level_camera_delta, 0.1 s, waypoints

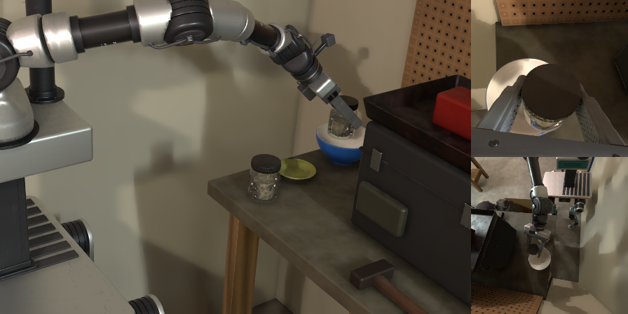R 333 795 1727, 66 71 23, 33 0 -94, 64. Camera 931, 3 47 88, 100 -7 0

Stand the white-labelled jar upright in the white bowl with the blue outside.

R520498542501484499490
